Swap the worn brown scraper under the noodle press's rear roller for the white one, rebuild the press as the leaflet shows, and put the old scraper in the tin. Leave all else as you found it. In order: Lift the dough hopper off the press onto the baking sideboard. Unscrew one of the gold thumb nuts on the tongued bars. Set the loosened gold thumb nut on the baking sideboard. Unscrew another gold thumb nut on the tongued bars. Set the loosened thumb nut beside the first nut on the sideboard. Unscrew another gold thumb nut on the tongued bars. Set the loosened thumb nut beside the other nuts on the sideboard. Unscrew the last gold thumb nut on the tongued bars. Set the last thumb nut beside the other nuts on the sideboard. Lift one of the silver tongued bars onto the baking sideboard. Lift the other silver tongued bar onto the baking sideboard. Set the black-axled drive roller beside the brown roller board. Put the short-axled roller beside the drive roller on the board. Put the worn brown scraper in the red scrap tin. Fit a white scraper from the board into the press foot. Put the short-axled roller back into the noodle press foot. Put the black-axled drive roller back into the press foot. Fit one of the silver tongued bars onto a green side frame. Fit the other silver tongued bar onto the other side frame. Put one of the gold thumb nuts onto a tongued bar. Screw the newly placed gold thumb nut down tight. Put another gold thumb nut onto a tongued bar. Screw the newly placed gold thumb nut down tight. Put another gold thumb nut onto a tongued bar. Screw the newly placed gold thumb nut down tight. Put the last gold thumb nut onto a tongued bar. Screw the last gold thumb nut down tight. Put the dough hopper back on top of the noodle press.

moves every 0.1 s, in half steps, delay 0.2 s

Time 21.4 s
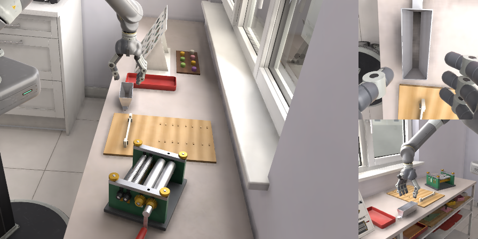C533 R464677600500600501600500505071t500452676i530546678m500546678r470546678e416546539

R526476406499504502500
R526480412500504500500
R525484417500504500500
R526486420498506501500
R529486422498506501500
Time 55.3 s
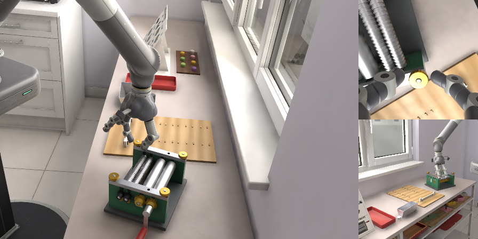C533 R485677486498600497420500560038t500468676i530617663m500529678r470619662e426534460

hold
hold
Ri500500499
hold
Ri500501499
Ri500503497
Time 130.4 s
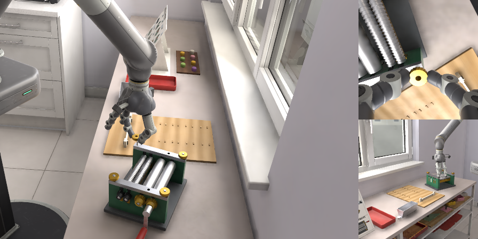C533 R482672486500600499419501558022t500476675i530602674m500522678r470595676e420530457

R464500495500468500500
R460502498500470500500
R456512498501480502500
R451528497501490502500
R454552498500496500500
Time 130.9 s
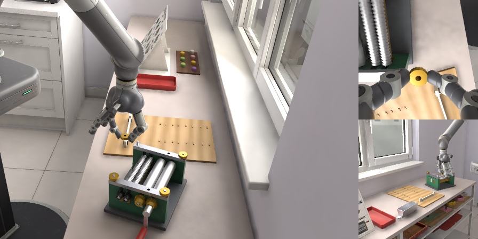C533 R472672485500600499405500532022t500476675i530602674m500522678r470595676e415528454

R459570501
R475578501
R492580500
R498580501
R498576501
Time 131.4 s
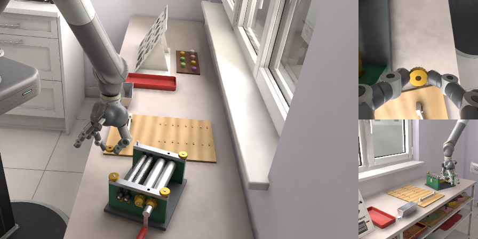C533 R463689485499600500404500529022t500476675i530602674m500522678r470595677e426535456

R498562501
R500542500
R500520500
hold
hold
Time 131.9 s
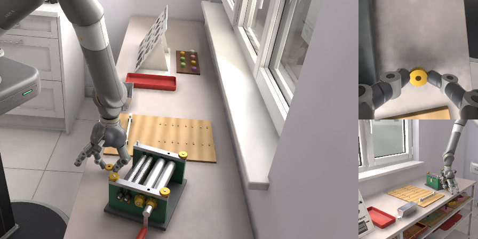C533 R462706485499600499404499529022t500476675i530602674m500522678r470595677e437544462

hold
hold
R502502499
R502504499
R500504500
R500502500
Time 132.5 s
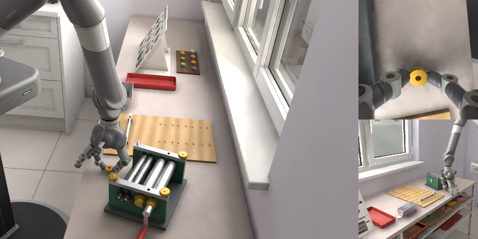C533 R462707485500600499404500529022t500476675i530602674m500522678r470595677e437545462

R500502500
R500504500
R500504500
R500500500
hold
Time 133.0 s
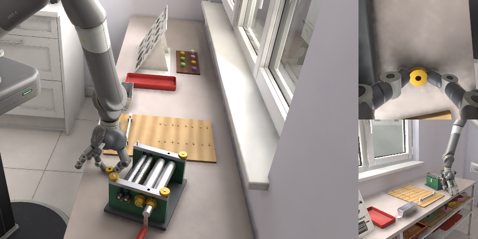C533 R462708485500600499404500530022t500476675i530602674m500522678r470595677e438545463

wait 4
Rt500509497i500499500m500485495
Rt500504499m500494498
R500498500t500499500i500501500m500501500
Rt500498500i500501500m500502500
Rt500497500m500503500
Rt500496500m500503500
Rt500493500i500509494m500506500r500512493
Ri500512492r500517491
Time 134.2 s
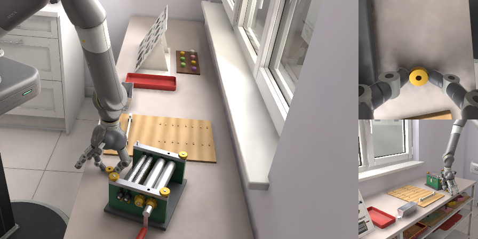C533 R463707485500600499404500529028t500474675i530602674m500525678r470595677e438545463

Ri500512492r500520488
Ri500513491r500516489
Ri500512490r500513490
Rr500509492
Ri500506495r500506495
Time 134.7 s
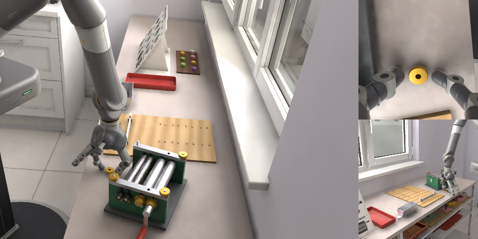C533 R463707485500600499404500529040t500467676i530619662m500530678r470619662e438545462

hold
hold
R498484501
R498464501
R499436498
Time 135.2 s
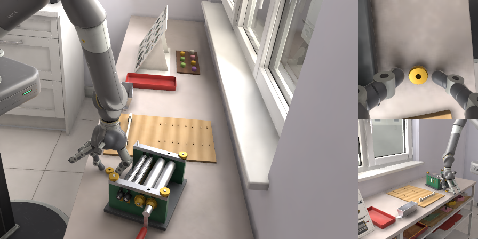C533 R462706485500600499404500529040t500467676i530625657m500530678r470625657e437544462

R499416498
R499414498
R500424500500500500500
R500434500500504500500
R504440499501516502500
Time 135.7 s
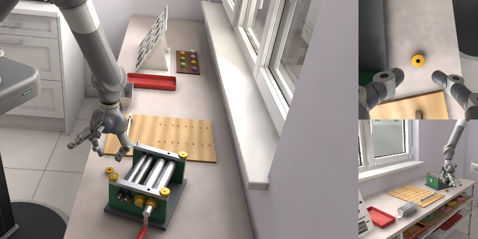C533 R462687485500600499404501530040t500467676i530625657m500530678r470625657e421531456

R516446500501552502500
R529452500500588500500
R532468502500602500500
R531482500502602499500
R531492500502596499500
